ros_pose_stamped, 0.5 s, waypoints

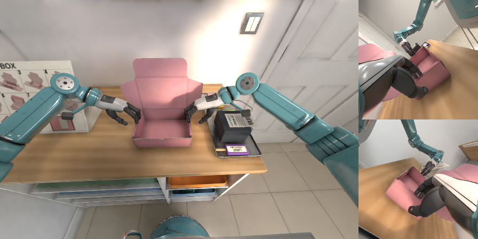R 495 -84 81, 2 29 -96, 1 96 29, 36, tips 15 21 125, 22 73 125, 5 72 123. L 498 183 83, 1 -27 -96, 1 96 -27, 36, tips 15 -21 124, 21 -72 125, 4 -72 124. Base. Camera 164 -4 453, 67 -3 -74, -4 -100 0
right_pose: {position: {x: 0.4951, y: -0.0843, z: 0.0811}, orientation: {x: 0.005, y: 0.989, z: 0.147, w: 0.008}}
right_gripper: {position: 0.0363}
right_thumb: {thumb_x: 0.0150, thumb_y: 0.0210, thumb_z: 0.1247}
right_index: {index_x: 0.0215, index_y: 0.0728, index_z: 0.1252}
right_middle: {middle_x: 0.0045, middle_y: 0.0719, middle_z: 0.1229}
left_pose: {position: {x: 0.4976, y: 0.1825, z: 0.0832}, orientation: {x: 0.004, y: 0.990, z: -0.138, w: 0.004}}
left_gripper: {position: 0.0361}
left_thumb: {thumb_x: 0.0153, thumb_y: -0.0211, thumb_z: 0.1241}
left_index: {index_x: 0.0212, index_y: -0.0720, index_z: 0.1251}
left_middle: {middle_x: 0.0039, middle_y: -0.0724, middle_z: 0.1242}
base: {forward: 0.0000, left: 0.0000, turn_left: 0.000}

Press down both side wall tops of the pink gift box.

right_pose: {position: {x: 0.4953, y: -0.0845, z: 0.0606}, orientation: {x: 0.006, y: 0.991, z: 0.131, w: 0.000}}
right_gripper: {position: 0.0375}
right_thumb: {thumb_x: 0.0150, thumb_y: 0.0212, thumb_z: 0.1247}
right_index: {index_x: 0.0206, index_y: 0.0717, index_z: 0.1252}
right_middle: {middle_x: 0.0041, middle_y: 0.0753, middle_z: 0.1291}
left_pose: {position: {x: 0.4975, y: 0.1824, z: 0.0770}, orientation: {x: 0.005, y: 0.991, z: -0.132, w: -0.001}}
left_gripper: {position: 0.0363}
left_thumb: {thumb_x: 0.0155, thumb_y: -0.0207, thumb_z: 0.1243}
left_index: {index_x: 0.0212, index_y: -0.0730, index_z: 0.1251}
left_middle: {middle_x: 0.0046, middle_y: -0.0725, middle_z: 0.1260}
